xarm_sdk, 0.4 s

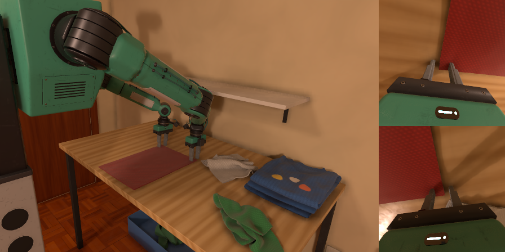R 671 -54 16, -4 0 -100, 100 2 -4, 36. L 662 192 14, -6 1 -100, -100 -2 6, 36. Base. Camera -223 -848 584, 69 65 -32, 69 -72 4
right.set_servo_cartesian([670.7, -54.3, 15.8, -177.4, 0.1, 90.9])
right.set_gripper_position(282)
left.set_servo_cartesian([661.9, 192.2, 14.0, 176.6, 0.6, -88.9])
left.set_gripper_position(275)
base.move(0.0, 0.0, 0.0)

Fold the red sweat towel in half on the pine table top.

right.set_servo_cartesian([670.7, -54.2, 14.5, -177.4, 0.1, 90.9])
right.set_gripper_position(220)
left.set_servo_cartesian([661.7, 192.1, 11.8, 176.6, 0.4, -88.9])
left.set_gripper_position(213)
base.move(0.0, -0.1, 0.0)
